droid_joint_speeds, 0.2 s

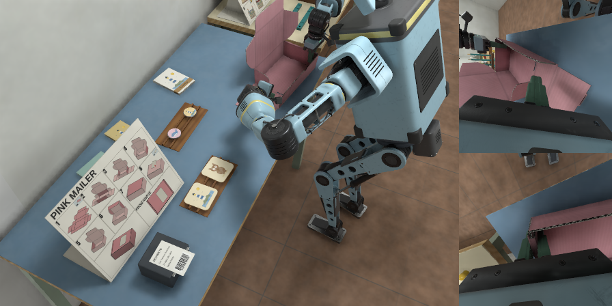R joints 115 35 -109 127 -102 75 -87, 363 -124 840, 1 0 -100, -2 100 0, 9. L joints 65 80 -63 123 -55 45 -165, 358 223 878, 2 -82 -58, -1 58 -82, 0. Torso joints 412. Base. Camera -253 1346 2041, 38 -52 -77, -81 -59 0

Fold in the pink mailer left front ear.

[0.00, 0.00, 0.00, 0.00, 0.00, 0.00, 0.00, 0.96, -0.24, 0.28, -0.07, 0.36, 0.01, -0.31, -0.15, 1.00, 0.000, 0.000, 0.000, 0.00]
